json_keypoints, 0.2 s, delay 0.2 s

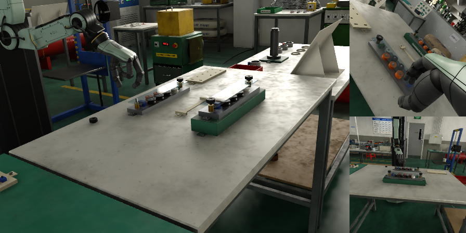R 468 162 90, 0 1 -100, 88 47 1, 44, tips 19 24 149, 31 87 150, 8 87 150, -13 49 80. Base. Camera 1419 -637 435, -63 69 -37, 75 65 -6
{"arm": {"points": [467.6, 160.6, 209.8, 439.8, 146.9, 89.6, 496.0, 176.8, 90.1], "thumb": [19.3, 24.4, 148.8], "index": [30.6, 87.2, 149.9], "middle": [8.3, 87.3, 149.8], "ring": [-13.4, 48.9, 79.6]}, "base": [0.0, 0.0, 0.000]}

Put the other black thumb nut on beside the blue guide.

{"arm": {"points": [478.9, 80.0, 208.1, 451.0, 65.3, 87.9, 507.6, 95.3, 88.2], "thumb": [19.5, 24.0, 148.7], "index": [30.6, 87.2, 149.8], "middle": [8.3, 87.4, 149.8], "ring": [-13.4, 48.9, 79.7]}, "base": [-0.1, 0.0, 0.000]}
